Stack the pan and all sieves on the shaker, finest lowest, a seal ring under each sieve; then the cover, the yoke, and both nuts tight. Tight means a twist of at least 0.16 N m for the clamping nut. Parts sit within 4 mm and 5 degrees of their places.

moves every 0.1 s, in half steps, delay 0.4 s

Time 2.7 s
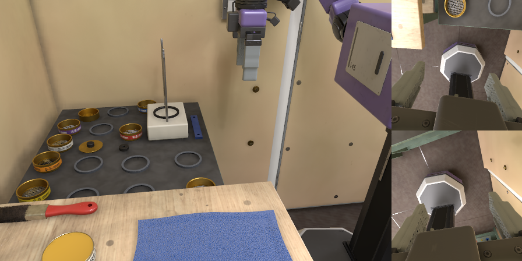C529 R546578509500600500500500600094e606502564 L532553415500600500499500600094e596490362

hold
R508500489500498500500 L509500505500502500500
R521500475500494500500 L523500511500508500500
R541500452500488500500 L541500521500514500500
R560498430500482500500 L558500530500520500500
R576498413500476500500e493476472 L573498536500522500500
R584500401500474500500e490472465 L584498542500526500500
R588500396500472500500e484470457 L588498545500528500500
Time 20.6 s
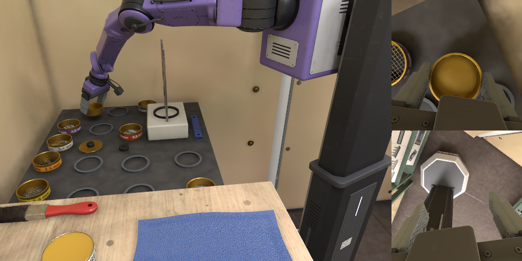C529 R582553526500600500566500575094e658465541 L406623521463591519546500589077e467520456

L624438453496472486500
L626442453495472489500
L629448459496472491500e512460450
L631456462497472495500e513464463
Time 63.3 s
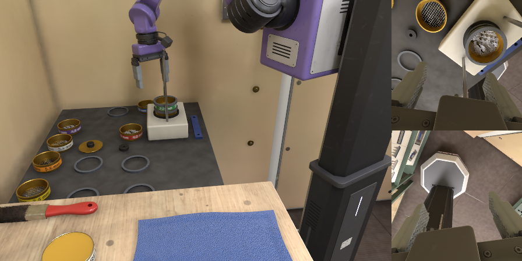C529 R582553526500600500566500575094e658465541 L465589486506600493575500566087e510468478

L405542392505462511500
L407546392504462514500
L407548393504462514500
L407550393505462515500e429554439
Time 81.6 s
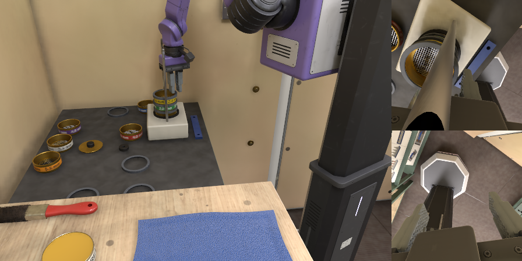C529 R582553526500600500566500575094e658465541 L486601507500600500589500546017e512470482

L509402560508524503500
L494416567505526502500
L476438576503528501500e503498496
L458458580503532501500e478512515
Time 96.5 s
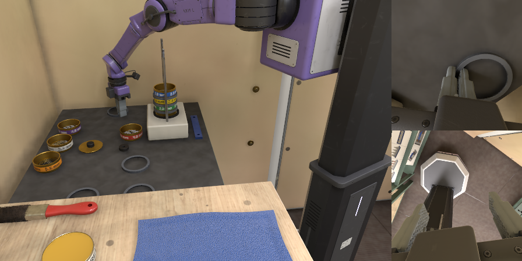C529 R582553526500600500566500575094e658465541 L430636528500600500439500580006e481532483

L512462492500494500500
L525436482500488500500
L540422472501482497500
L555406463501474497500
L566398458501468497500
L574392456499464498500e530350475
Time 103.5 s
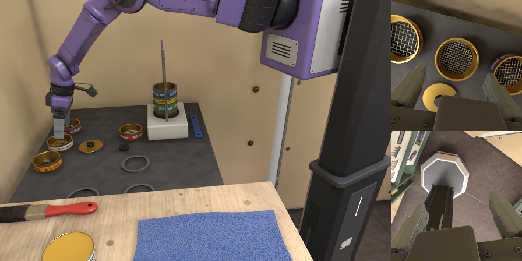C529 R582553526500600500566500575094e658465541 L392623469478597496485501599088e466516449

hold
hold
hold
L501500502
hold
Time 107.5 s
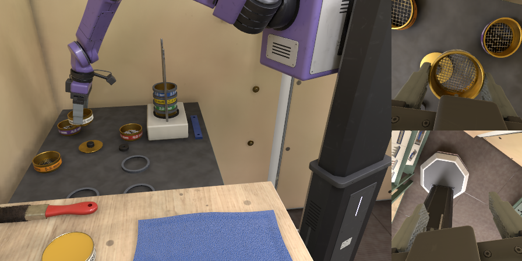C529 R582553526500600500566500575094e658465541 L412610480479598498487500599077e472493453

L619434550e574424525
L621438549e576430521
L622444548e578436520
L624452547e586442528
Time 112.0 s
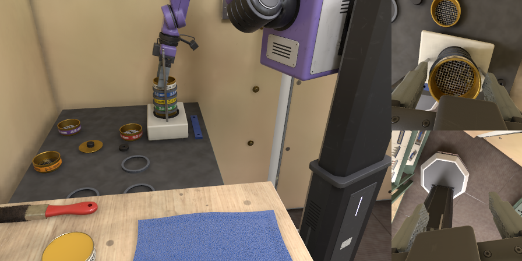C529 R583553526500600500566500575094e658465541 L472591502478597496486500599086e513464475

L419534412504472489476
L423540395504472489500
L429544383503472492500
L435544378503472492500
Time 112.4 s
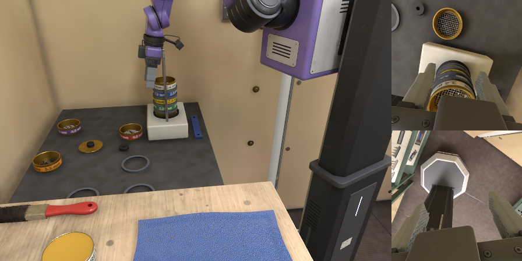C529 R582553526500600500566500575094e658465541 L461593497484599496478500598046e499468468

L441546375504472494500
L446546373502474495500
L448546372502474495500
L450544371502476495500e459544409
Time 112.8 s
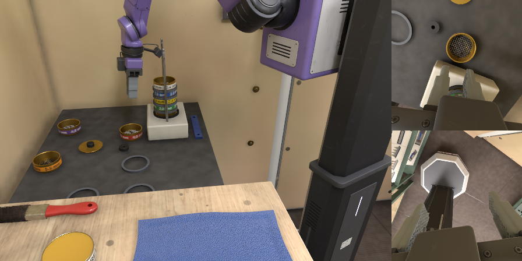C529 R582553526500600500566500575094e658465541 L448599481491599496463500593024e487473457

L454544369503476496500e464548404
L455546368503476496500
L457546368503476496500
L457546368503476496500
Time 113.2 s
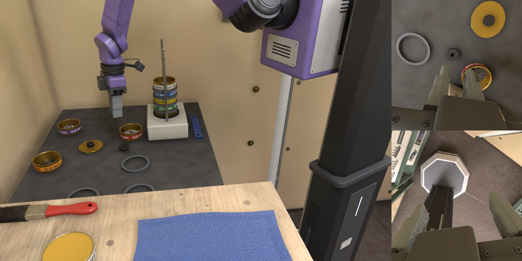C529 R582553526500600500566500575094e658465541 L439607461495600497450500587024e479479444

L458546369501478497500e482556433
L460544373501478497500e483556450
L464542382501480497500e483556468
L468536396502482499500e486552471
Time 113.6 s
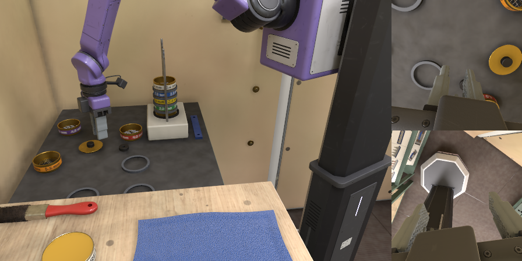C529 R582553526500600500566500575094e658465541 L432614440498600498439500579024e474488428

L476532416502486499500e490544478
L483526437e491536486
L489516463500494500500
hold
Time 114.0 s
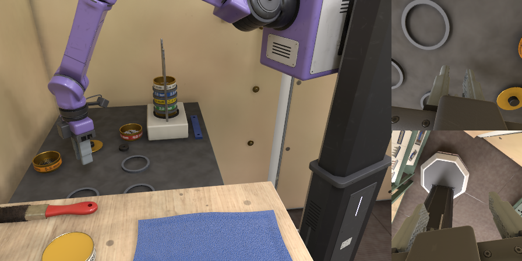C529 R582553526500600500566500575094e658465541 L426621420500600499430501572024e472497421

hold
L500500500
hold
hold
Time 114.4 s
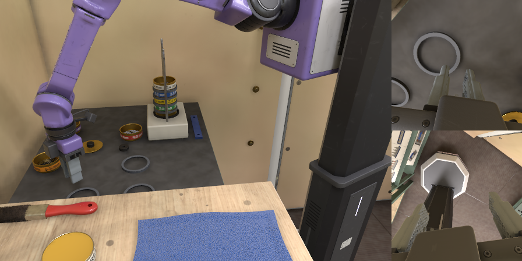C529 R582553526500600500566500575094e658465541 L423625411501600500427501568024e470502419

L499514503501500502500
L497530504
L497544504
L496550502
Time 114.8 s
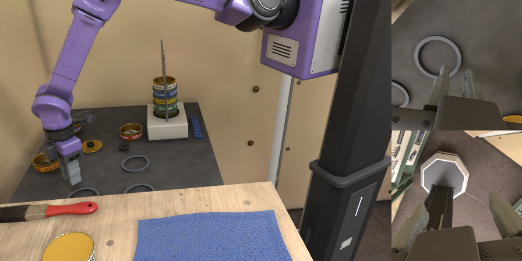C529 R582553526500600500566500575094e658465541 L423625410500600500426501567024e470502419

L498548501
L498544501
L500530500
hold
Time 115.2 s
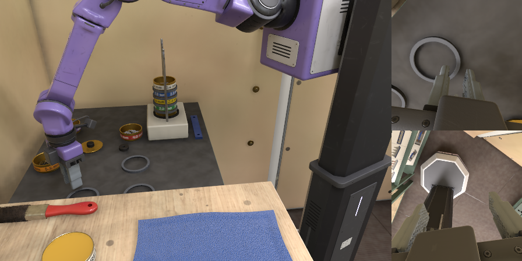C529 R582553526500600500566500575094e658465541 L422631411500600500426500568024e469506418

hold
hold
hold
L501500502500500500482
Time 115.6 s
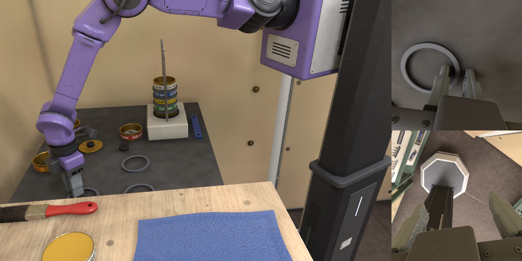C529 R582553526500600500566500575094e658465541 L422636411500600500426500567024e469512417

hold
hold
L500498500
hold
hold
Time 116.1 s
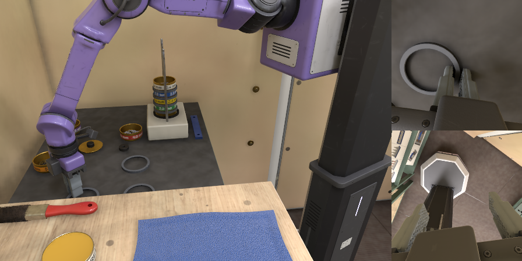C529 R582553526500600500566500575094e658465541 L422636411500600500426500567006e469512417

hold
L505482506500498500500
L512462516498494501500
L526442532497488504500
L540430547495482504500
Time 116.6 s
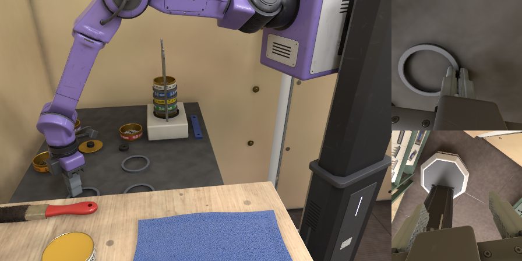C529 R582553526500600500566500575094e658465541 L422636411500600500426500567006e469512417

L556424562495476504500
L566418573493472503500
L571418579493468503500
L575416584492468502500
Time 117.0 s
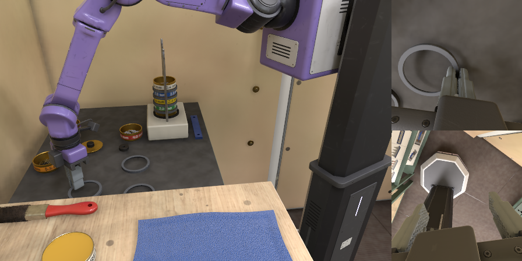C529 R582553526500600500566500575094e658465541 L425629415498600499423499564006e469502422

L578418585492468502500
L579418587492468502500
L581420588492468502500
L583420587492468502500
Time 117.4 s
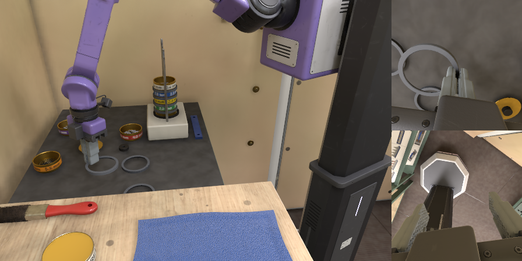C529 R582553526500600500566500575094e658465541 L435616427496600495414499551006e474486436

L585422586492470502500e600434594
L585424586494470501500
L588424587494472501500
L589424586496472500500
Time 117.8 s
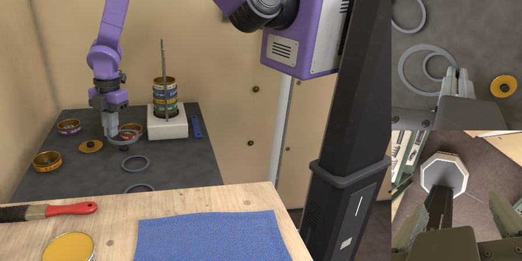C529 R582553526500600500566500575094e658465541 L448603440495599489406499535006e486473454

L593426584496474500500
L595430583496476497500
L599436584498480496500
L599444584499482498500
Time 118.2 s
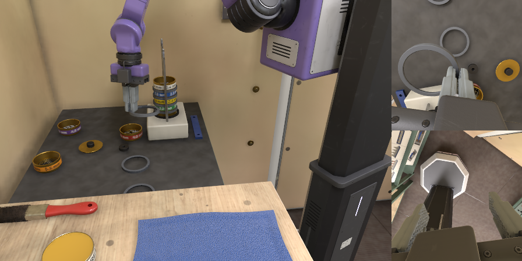C529 R582553526500600500566500575094e658465541 L461591454496599485402499520006e504463467

L590456579501486497500
L580466575501490497500e587490492
L562478570501492497500e550490483
L546486569e522490481
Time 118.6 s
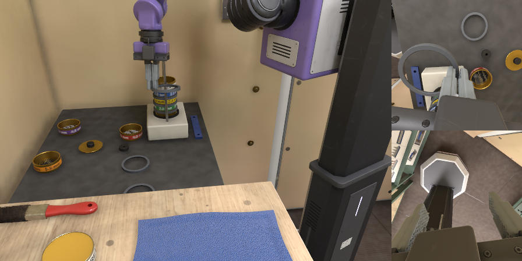C529 R582553526500600500566500575094e658465541 L476580467498599483400499507006e527459473

L528494573504496498500e498494487
L512500581505498497500
L490506587508500498500
L469512590510500498500
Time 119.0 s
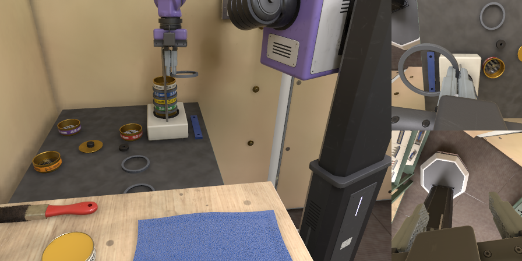C529 R583553526500600500566500575094e658465541 L487576478499599483400499502006e539457472

L445520584513502498500
L424528574517504499500
L411536555520504500500
L410542538521506501500
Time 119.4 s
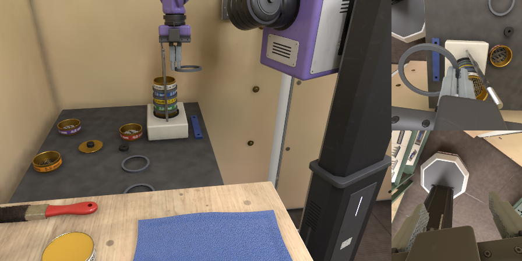C529 R583553526500600500566500575094e658465541 L487576491500599486400500501006e536458474

L426542522516504501500
L448540511512504501500
L471526505507502501500
L487514502
